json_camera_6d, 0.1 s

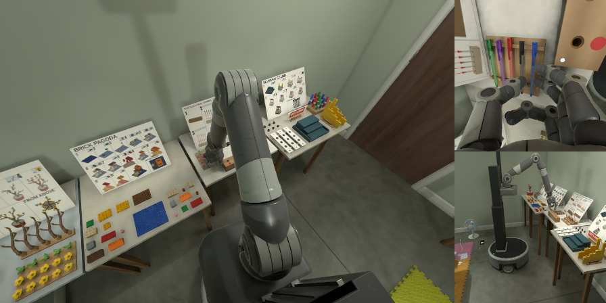R -93 50 1083, -16 38 91, 48 84 -26, 13, tips 0 -19 176, 30 17 178, 0 17 178, -30 -25 119. Base. Head -20 52. Camera 1716, 0 -62 -79
{"arm": {"position": [-0.093, 0.050, 1.083], "rotation": [0.864, -0.395, 0.312, 0.478, 0.838, -0.264], "gripper": 0.013, "thumb": [0.000, -0.019, 0.176], "index": [0.030, 0.017, 0.178], "middle": [0.000, 0.017, 0.178], "ring": [-0.030, -0.025, 0.119]}, "base": [0.000, 0.000, 0.000], "head": [-0.350, 0.903]}

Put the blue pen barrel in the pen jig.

{"arm": {"position": [-0.095, 0.055, 1.089], "rotation": [0.860, -0.404, 0.313, 0.493, 0.817, -0.301], "gripper": 0.013, "thumb": [0.000, -0.019, 0.176], "index": [0.030, 0.017, 0.178], "middle": [0.000, 0.017, 0.178], "ring": [-0.030, -0.025, 0.120]}, "base": [0.000, 0.000, 0.000], "head": [-0.350, 0.903]}
